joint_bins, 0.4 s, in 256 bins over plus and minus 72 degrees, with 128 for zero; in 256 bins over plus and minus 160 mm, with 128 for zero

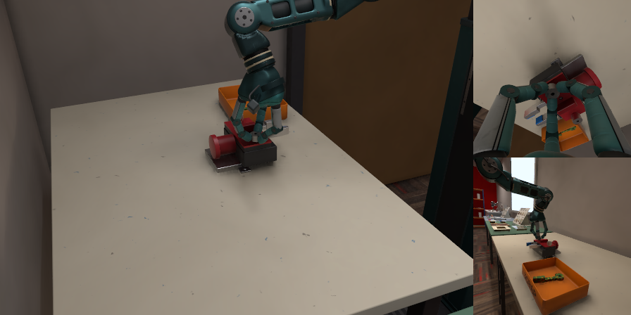R joints 4 27 56 25 -100 56, 504 -9 81, 8 -15 -98, 50 -85 17, 17, tips 0 -16 150, 14 8 150, -15 9 151. Torso joints 844. Base. Camera 782 850 535, -23 -84 -49, -96 28 -3

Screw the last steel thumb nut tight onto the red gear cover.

128 126 131 131 133 140 71 128 128 128 128 128 128 128 128 128 128 128 128 128
